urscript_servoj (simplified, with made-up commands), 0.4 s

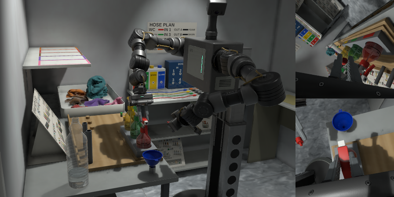R joints 104 -13 -120 80 -29 15 -78, 489 202 199, -2 50 -87, 100 4 0, 21. L joints 74 81 -101 123 -27 26 -103, 374 277 190, 9 -85 -52, 85 33 -40, 13. Torso joints 806. Base. Camera 860 1463 695, -28 -92 -29, -96 29 2
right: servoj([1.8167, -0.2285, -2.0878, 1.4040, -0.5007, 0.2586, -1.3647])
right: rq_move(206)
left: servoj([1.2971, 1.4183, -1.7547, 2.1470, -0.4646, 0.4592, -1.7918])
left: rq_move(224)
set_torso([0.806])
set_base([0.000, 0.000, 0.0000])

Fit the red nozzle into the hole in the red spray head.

right: servoj([1.8152, -0.2281, -2.0883, 1.4026, -0.4995, 0.2591, -1.3659])
right: rq_move(255)
left: servoj([1.4204, 1.3326, -1.7129, 2.0076, -0.6753, 0.5122, -2.0596])
left: rq_move(255)
set_base([0.000, 0.000, 0.0001])
